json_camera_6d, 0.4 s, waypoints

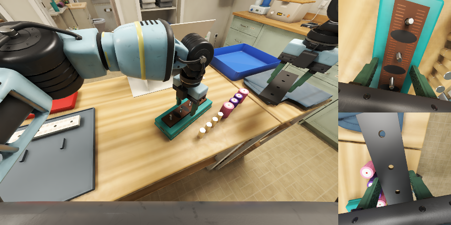R 388 -100 391, 0 63 77, 66 58 -47, 55. L 66 -21 447, 0 64 77, 66 58 -47, 64. Base. Head 0 51. Camera 385, 0 -63 -77
{"right": {"position": [0.388, -0.100, 0.391], "rotation": [0.750, -0.510, 0.420, 0.661, 0.583, -0.472], "gripper": 0.055}, "left": {"position": [0.066, -0.021, 0.447], "rotation": [0.747, -0.512, 0.424, 0.665, 0.578, -0.473], "gripper": 0.064}, "base": [0.000, 0.000, 0.000], "head": [0.000, 0.885]}

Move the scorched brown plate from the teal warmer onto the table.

{"right": {"position": [0.388, -0.100, 0.390], "rotation": [0.751, -0.510, 0.420, 0.661, 0.584, -0.471], "gripper": 0.045}, "left": {"position": [0.066, -0.019, 0.448], "rotation": [0.747, -0.512, 0.424, 0.665, 0.578, -0.473], "gripper": 0.043}, "base": [0.000, 0.000, 0.000], "head": [0.000, 0.884]}
